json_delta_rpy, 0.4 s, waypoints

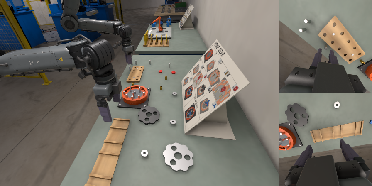R 270 -254 157, 0 0 -100, 0 -100 0, 94. L 180 327 78, 0 0 -100, 56 -83 0, 27. Base. Camera 466 -614 506, -19 78 -59, 98 18 -7

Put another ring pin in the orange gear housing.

{"right": {"position": {"x": 0.4, "y": -0.7, "z": 0.2}}, "left": {"position": {"x": 1.2, "y": 0.3, "z": -42.9}, "rotation": {"roll": 0.2, "pitch": -0.2, "yaw": -0.3}}}
